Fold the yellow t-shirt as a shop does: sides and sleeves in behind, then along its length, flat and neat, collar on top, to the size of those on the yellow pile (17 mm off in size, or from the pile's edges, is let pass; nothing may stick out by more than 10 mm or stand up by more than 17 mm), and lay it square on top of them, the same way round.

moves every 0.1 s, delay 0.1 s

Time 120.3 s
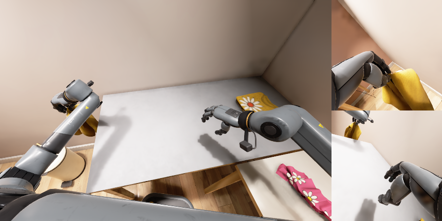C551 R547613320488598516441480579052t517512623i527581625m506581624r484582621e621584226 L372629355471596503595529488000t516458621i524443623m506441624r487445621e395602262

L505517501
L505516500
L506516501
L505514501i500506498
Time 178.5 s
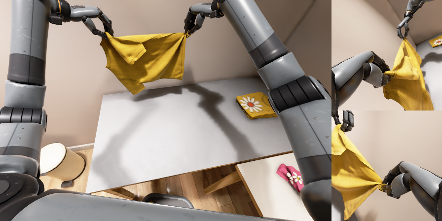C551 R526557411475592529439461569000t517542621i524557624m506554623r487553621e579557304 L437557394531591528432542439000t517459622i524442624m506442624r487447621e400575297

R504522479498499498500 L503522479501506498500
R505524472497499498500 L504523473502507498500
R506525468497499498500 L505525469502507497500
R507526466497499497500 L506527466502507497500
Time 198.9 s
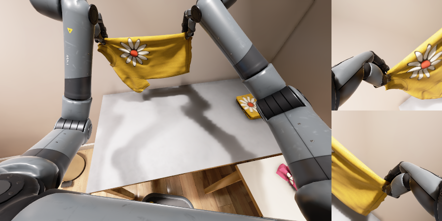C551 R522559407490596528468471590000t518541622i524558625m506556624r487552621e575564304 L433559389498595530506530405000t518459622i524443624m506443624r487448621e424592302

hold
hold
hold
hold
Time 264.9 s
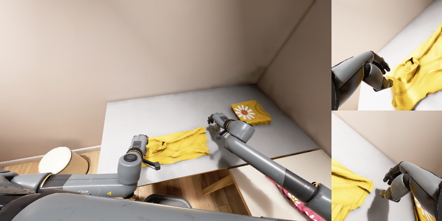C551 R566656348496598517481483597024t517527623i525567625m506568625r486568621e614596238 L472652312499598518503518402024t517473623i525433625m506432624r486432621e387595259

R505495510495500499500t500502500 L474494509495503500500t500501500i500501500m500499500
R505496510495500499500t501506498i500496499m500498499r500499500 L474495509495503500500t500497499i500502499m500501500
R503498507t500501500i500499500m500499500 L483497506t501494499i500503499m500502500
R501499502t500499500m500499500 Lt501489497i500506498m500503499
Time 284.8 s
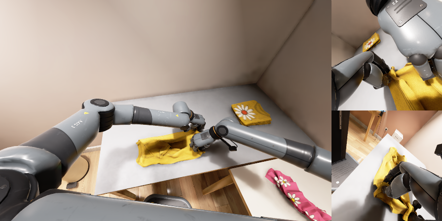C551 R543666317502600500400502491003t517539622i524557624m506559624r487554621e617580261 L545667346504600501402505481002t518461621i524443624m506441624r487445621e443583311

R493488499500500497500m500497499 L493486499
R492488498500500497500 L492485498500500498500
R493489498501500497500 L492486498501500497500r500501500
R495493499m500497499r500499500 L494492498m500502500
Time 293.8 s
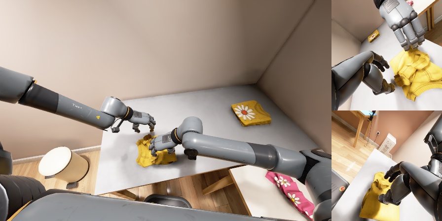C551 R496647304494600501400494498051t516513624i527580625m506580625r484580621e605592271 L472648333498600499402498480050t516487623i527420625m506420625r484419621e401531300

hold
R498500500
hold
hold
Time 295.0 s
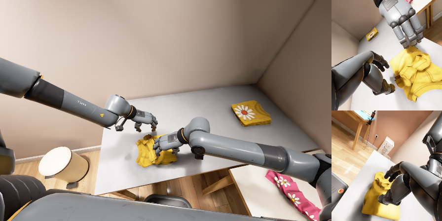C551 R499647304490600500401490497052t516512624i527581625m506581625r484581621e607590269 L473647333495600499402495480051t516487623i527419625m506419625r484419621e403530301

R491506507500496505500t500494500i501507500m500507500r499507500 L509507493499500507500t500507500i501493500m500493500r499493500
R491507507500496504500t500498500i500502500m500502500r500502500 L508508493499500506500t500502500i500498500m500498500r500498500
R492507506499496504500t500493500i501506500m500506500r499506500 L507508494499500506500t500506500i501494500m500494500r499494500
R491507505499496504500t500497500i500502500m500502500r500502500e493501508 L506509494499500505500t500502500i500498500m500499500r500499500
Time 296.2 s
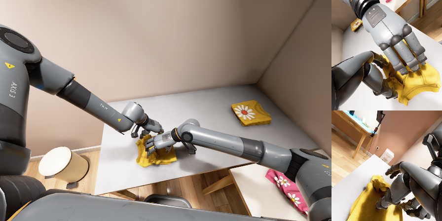C551 R489658309473596495405473483085t516496624i528598625m506598625r483598621e598596275 L478659328474596495405473481083t517503624i528404625m506404625r483404621e417534312

R493513499t500496500i500504500m500505500r500504500 L495513499t500506499i501495500m500494500r499494500
R493511499500499502500m500502500 L495510498i500497500
R491508498r500502500 L493507498
R490505498 L491505499t500501500e490507496
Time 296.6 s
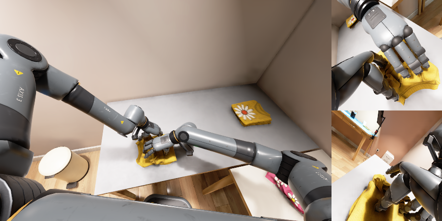C551 R486664309469595494407469481094t516492623i529603625m506602625r482602621e594599274 L476665328471596494406471481094t517508623i529398625m506398625r482398621e416539312

R488503497 L489504498500500501500e488506495
R488502497 L489503498e489504495
R492500498
R497500499 L498500499
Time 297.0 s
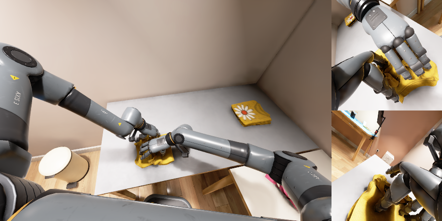C551 R481666308469595494407469481095t516491623i529602625m506602625r482603621e591601275 L472667327471595494406470481096t517510623i529398625m506397625r482397621e412542310

Rt501499500
L500500500
hold
hold
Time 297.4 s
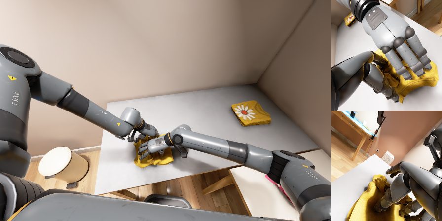C551 R480666307469595494407469481096t517490623i529602625m506602625r482603621e590601275 L471667327471595494406470481095t517509623i529398625m506397625r482397621e411542310

R499500500t500501500 L499500500
R499500501 L499501500
hold
L499500500
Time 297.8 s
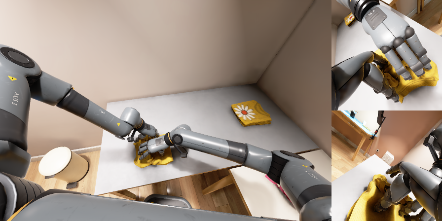C551 R480666308469595494407469481095t517491623i529602625m506602625r482603621e590601276 L471667327471595494406470481095t517509623i529398625m506397625r482397621e411542310

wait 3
Lm500500499
hold
hold
R500501499 L497500499
R500502499 L494500498m500500501
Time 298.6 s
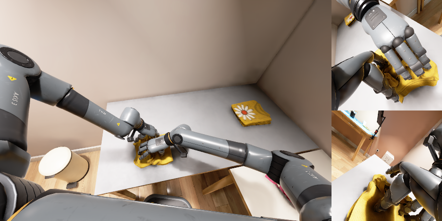C551 R480666308469595494407469481095t517491623i529602625m506602625r482603621e590601276 L471667327471595494406470481095t517509623i529398625m506397624r482397621e411542310

R500502500 L492500497e489502494
Rt499500499 L492500497e488505493
R499501500 L491500497
Rt500501499 L490499497
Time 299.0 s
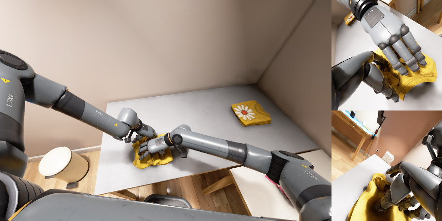C551 R480666308469595494407469481095t517491623i529602625m506602625r482603621e590602275 L468667326471595494406470481095t517509623i529398625m506397625r482397621e407543307

Rt501503500 L489498497e488498492
Rt501504501 L489498497e489500492
Rt501504502 L492499498
L497500499500500500500
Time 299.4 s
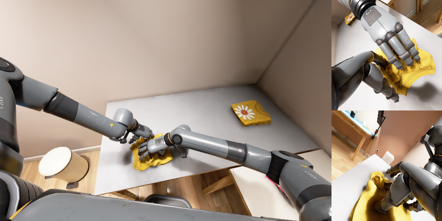C551 R480666307469595494407469481092t517494622i529602625m506602625r482603621e590602275 L464666325471595494406470481095t517509623i529398625m506397625r482397621e403542304

hold
R501500500t501500500
hold
hold
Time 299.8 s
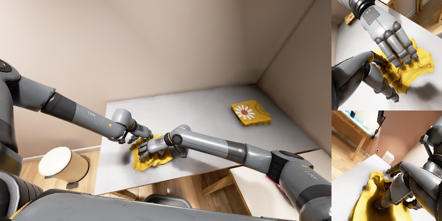C551 R480666308469595494407469481090t517496624i529602625m506602625r482603621e590601275 L463666324471596494406470481095t517509623i529398625m506397625r482397621e402542304

R498502498502497495500
R498505496503494489500
R498505496504493487500
R498505497504493488500 Le497503498
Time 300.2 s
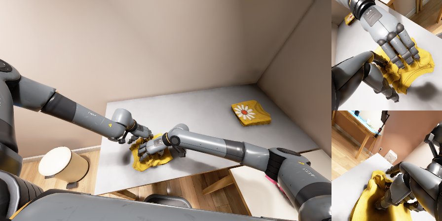C551 R480667307477597495406476476090t518496624i529602625m506603625r482603621e588600278 L463666325471595494406470481095t517509623i529398625m506397625r482397621e402542304

R498504497503493489500
R498504497503494490500 L500499500e496504497
R499503497503496492500 Le495502497
R499503497502497493500
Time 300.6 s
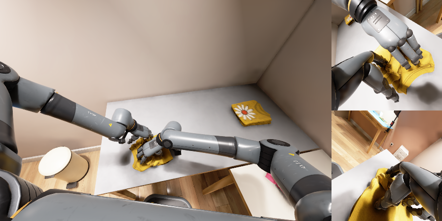C551 R480669306494600499406494466090t518496624i529602625m506603625r482603621e583598284 L463666325471596494406470481095t517509623i529398625m506397625r482397621e401543303

R499502498501497495500 L500498500500499500500e495504496
R500502499501498497500t499497500 L499498499500498500500e491505493
Rt499496500 L499497498500497500500
Rt499496499 L499497498500496500500
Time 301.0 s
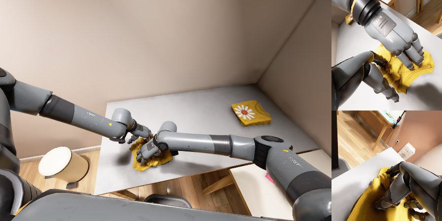C551 R480671305502600501407502462091t518495624i529602625m506603625r482603621e580597286 L463665324471596494407470480095t517509623i529398625m506397625r482397621e399545301

L498498497500496500500
Rt500499499 L496500496500497500500
L493500496500497500500
Rt500500501 L491500495500497500500
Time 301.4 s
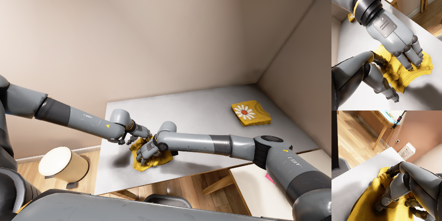C551 R480671305502600501407502462095t517491623i529602625m506603625r482603621e580597286 L462665323471595492408470475095t517509623i529398625m506397625r482397621e396546299

L490500494500497500500
L490501494500497500500
L494501496
L498500499
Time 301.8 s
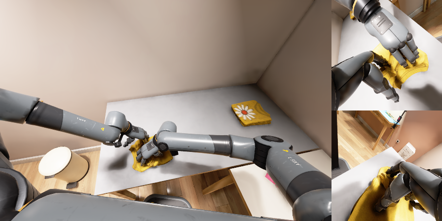C551 R480671305502600501407502462095t517491623i529602625m506603625r482603621e580597286 L458665321472596491409470471095t517509623i529398625m506397625r482397621e392546295

R500500500
hold
hold
hold
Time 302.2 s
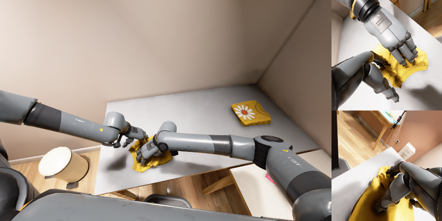C551 R479671305502600501407502462095t517491623i529602625m506603625r482603621e580597286 L457665321472596491409470470095t517509623i529398625m506397625r482397621e392546294

R499501499500500498500 L499500500
R499502499501500497500
R500502500501500497500 L497500499500499500500
R500501500501500498500 L495500498
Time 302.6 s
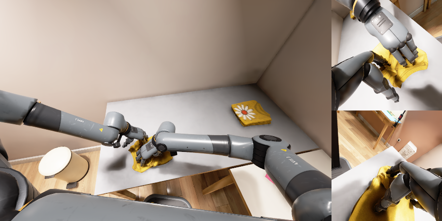C551 R479671305504600502408505462095t517491623i529602625m506603625r482603621e579597287 L457665321472596491409470470095t517509623i529398625m506397625r482397621e392546294

L493500496500499500500
L492500495500498500500
L491500495500498500500
L491500496500498500500
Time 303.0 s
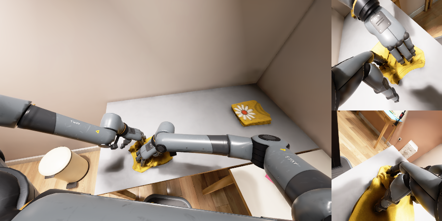C551 R479671305506600503408506462095t517491623i529602625m506603625r482603621e578597287 L454665319472596490410471468095t517509623i529398625m506397625r482397621e390546292

L492499496m500500499
L492498497500499500500
L492497497
L493496496
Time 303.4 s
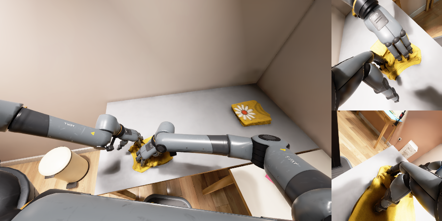C551 R479671305506600503408506462095t517491623i529602625m506603625r482603621e578597287 L450664317473596489411471466095t517509623i529398625m506397624r482397621e387545289

L492495496500499500500m500500501e494498490
L493495496e493499489
L495497498
hold
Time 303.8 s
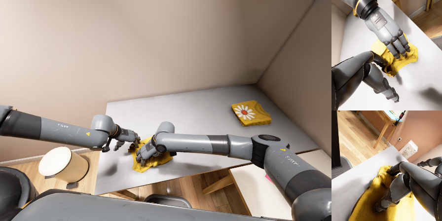C551 R479672305506600503408506462095t517491623i529602625m506603625r482603621e578597287 L447662316473596489411471466095t517509623i529398625m506397625r482397621e385544285

hold
hold
hold
hold
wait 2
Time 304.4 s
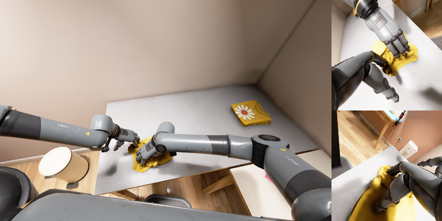C551 R479672305506600503408506462095t517491623i529602625m506603625r482603621e578597287 L447662316473596489411471466095t517509623i529398625m506397625r482397621e385544284

hold
L497501499
L494503499
L492503499
L493503500
L494502500
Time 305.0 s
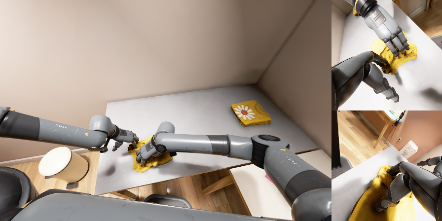C551 R479672305506600503408506462095t517491623i529602625m506603625r482603621e578597287 L445663316473596489411471466095t517509623i529398625m506397625r482397621e384544283

L494502499
L493501499
L493501499
L494501500e497502495
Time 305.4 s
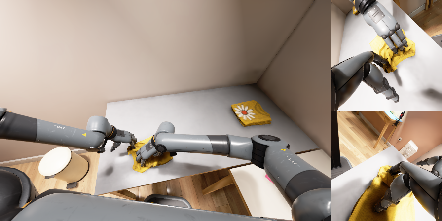C551 R479672305506600503408506462095t517491623i529602625m506603625r482603621e578597287 L442664315473596489411471466095t517509623i529398625m506397625r482397621e383543282

L495501500e496502494
L496497500
L498491501t500499500m500501500
L499485502
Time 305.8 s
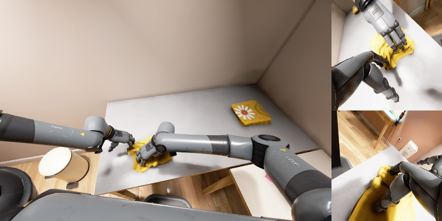C551 R479672305506600503408506462095t517491623i529602625m506603625r482603621e578597287 L440664315473596489411471466095t517509623i529398625m506397625r482397621e382543280

L498481502500500499500i500501500r500501500
L498480503
L499481504500500499500
L502484506500500499500
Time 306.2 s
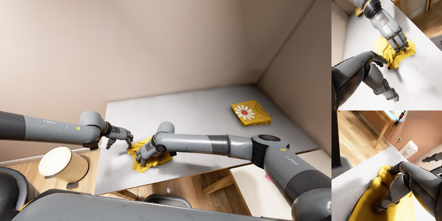C551 R479671305506600503408506462095t517491623i529602625m506603625r482603621e578597287 L439657317474596490411472465093t517508623i529399625m506398625r482398621e381538277

L504487509501500499500m500501500r500501500
L508488511
L512488513500500499500t500499501i500501500
L515489515500500498500
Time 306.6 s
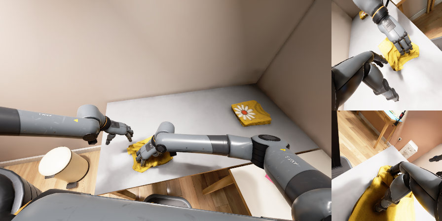C551 R479671305506600503408506462095t517491623i529602625m506603625r482603621e578597287 L440650320475596491410473465093t517508623i529399625m506398625r483399621e381536275

L516491515
L510495509
L504498504
hold
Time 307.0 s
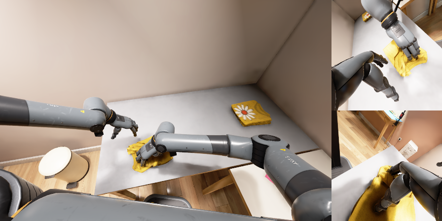C551 R479672305506600503408506462095t517491623i529602625m506603625r482603621e578597287 L446647326477597490410475465092t517507624i528400625m506399625r483399621e383535280

hold
L509505496497501496500
L518509493494502492500
L520511493492502491500
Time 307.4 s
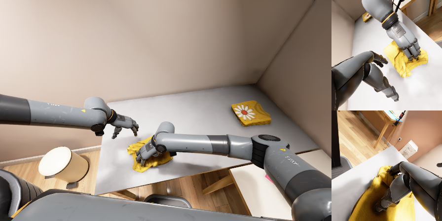C551 R479671305506600503408506462095t517491623i529602625m506602625r482603621e578597287 L448648325479597489409476466091t517507624i528400625m506399625r483399621e384536281

L519512494492502491500
L518512494493502491500
L516512494494502492500
L514511495494502493500
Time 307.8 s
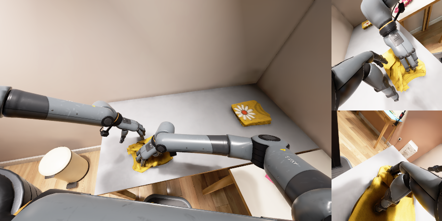C551 R479671305506600503408506462095t517491623i529602625m506603625r482603621e578597287 L456653322491597479405485471091t517507624i528400625m506399625r483399621e388539288

L513511496494502493500
L511512497495501493500
L509512499496501493500
L507512500496502493500
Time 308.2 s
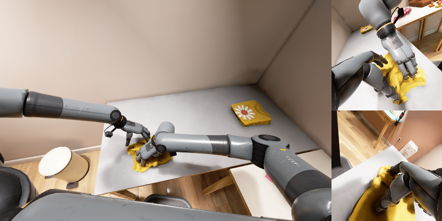C551 R479671305506600503408506462095t517491623i529602625m506603625r482603621e578597287 L462658320501596471404493474091t517507624i528400625m506399625r483399621e390547292

L506513501496502494500
L505515501497502494500
L504515501497502494500
L503514501497502495500
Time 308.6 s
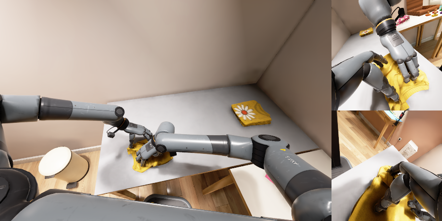C551 R479671305506600503408506462095t517491623i529602625m506603625r482603621e578597287 L465664320509593465403501478091t517507624i528400625m506399625r483399621e391556293

L503513501498502495500
R501497500499500502500 L502510501499502496500t500501500i500501500r500501500e505512503
R501493500498499505500 L501507500499501498500t500496501i500504501m500501500r501506500
R502489499496499509500 Lt500491502i500506501m500503500
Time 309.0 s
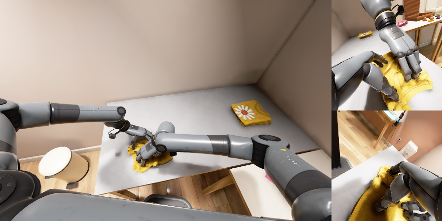C551 R479671305505600502408505462095t517491623i529602625m506603625r482603621e579597287 L467669320515591462402507480091t517507624i528400625m506399625r483399621e393564294

R502487499495499512500 Lt500489502i500507501m500504500
R502489498495499512500 Lt500494501i500504500r500503500
R501490498495499511500 L500500500t500499500i500501500m500501500r500503500
R499494498495499510500 Lt500503500r500503500
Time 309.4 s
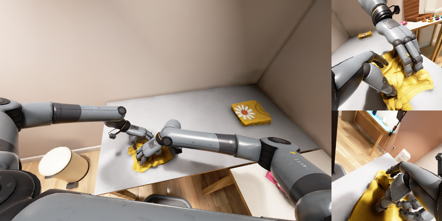C551 R479666304489599496409488461095t517491623i529602625m506603625r482603621e584597284 L467670320515591461402508481076t517498626i528407626m506402625r483405621e393565294

R497496497496499510500 Lt500504499i500498500
R495498495497499508500 Lt500504499
R494499495497499506500 Li500498499
R493500495498499504500 Lt500503499
